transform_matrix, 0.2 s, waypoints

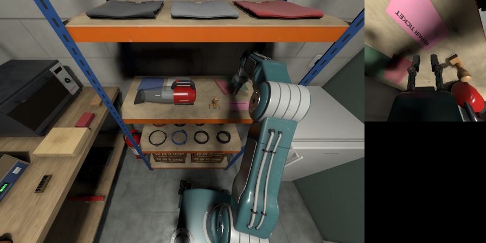R 634 -13 1017, 2 0 -100, -89 45 -2, 22. Base. Camera 16 170 1476, 61 13 -78, 21 -98 0
matrix: -0.454 -0.891 0.017 0.634 -0.891 0.454 -0.001 -0.013 -0.007 -0.015 -1.000 1.017; gripper: 0.022
base: 0.000 0.000 0.000

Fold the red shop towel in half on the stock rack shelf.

matrix: -0.454 -0.888 0.077 0.541 -0.890 0.455 -0.004 -0.012 -0.032 -0.071 -0.997 1.027
base: 0.000 0.000 0.001
